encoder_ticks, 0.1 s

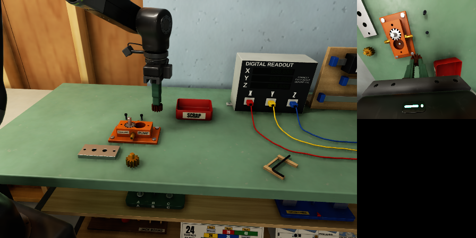R joints 11 33 82 0 65 -112, 535 -161 105, 0 0 -100, 98 18 0, 11. Torso joints 439. Camera -69 -455 415, 82 30 -49, 35 -94 2
2176,2424,2981,2051,2790,774,11,439

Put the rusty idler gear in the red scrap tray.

2188,2464,2912,2050,2814,803,0,439
